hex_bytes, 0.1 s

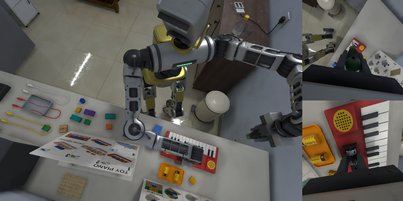R 235 889 58, 1 100 5, 32 -5 95, 24. L 457 585 116, 0 100 1, 9 1 -100, 33. Base. Camera 937, 5 92 40, 100 -6 0

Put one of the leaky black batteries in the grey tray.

8017FD7F08EA7E5801FF1800800800800800800CB6800800800
